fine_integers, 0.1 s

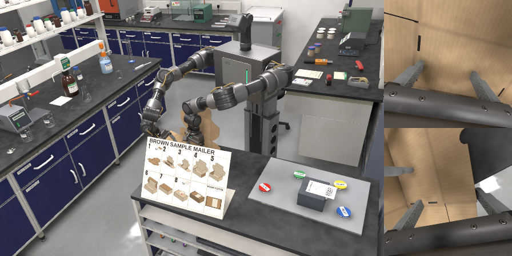R 572 -144 903, -39 24 -89, 92 2 -40, 110. L 482 -10 905, 1 0 -100, 3 -100 0, 99. Base. Camera 1415 1117 1995, -53 -65 -54, -73 68 -9
57222,-14422,90287,-19231,-18572,1587,10991,48173,-1019,90484,-31411,-416,-109,9889,0,0,0

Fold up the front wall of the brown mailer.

57106,-14493,90404,-19227,-18557,1594,10991,48096,-1029,89768,-31391,-415,-49,9921,-1,-1,0
